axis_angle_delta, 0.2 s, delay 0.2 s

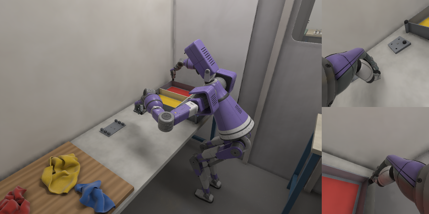R 684 -422 902, 0 0 -100, 96 -29 0, 0, tips 14 47 122, 22 50 125, 5 49 125, -13 51 122. L 503 323 930, -1 0 -100, -100 4 1, 11, tips 16 -33 125, 21 -60 125, 4 -59 126, -13 -54 122. Base. Camera -372 1278 1760, 50 -69 -52, -82 -57 -2

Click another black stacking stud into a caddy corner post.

right position: 0.0 0.0 -0.4; thumb: 0.6 2.9 -1.7; index: -0.4 -2.1 -1.1; middle: 0.1 -0.8 -0.5; ring: 0.0 0.0 0.0
left position: 0.0 0.0 0.0; gripper: 0.0; thumb: 0.1 -1.9 -0.6; index: 0.0 1.2 -0.4; middle: 0.0 0.8 -0.4; ring: 0.0 0.0 0.0
base: 0.0 0.0 0.0
